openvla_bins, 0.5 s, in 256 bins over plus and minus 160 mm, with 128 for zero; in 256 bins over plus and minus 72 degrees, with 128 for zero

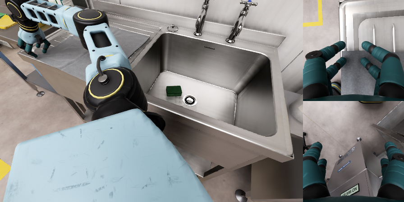R 428 302 110, 0 60 80, -34 -75 56, 112, tips 19 -66 131, 19 66 131, -19 66 131, -19 -66 131. L -549 -243 643, -47 38 79, 46 -66 59, 29, tips 19 22 131, 19 -22 131, -19 -22 131, -19 22 131. Camera 1302, 0 -59 -80

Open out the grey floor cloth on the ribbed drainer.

128 128 128 128 128 128 255 128 128 128 128 128 128 128 128 128 128 128 128 128 133 134 128 128 128 67 128 128 128 128 128 128 128 128 128 128 128 128
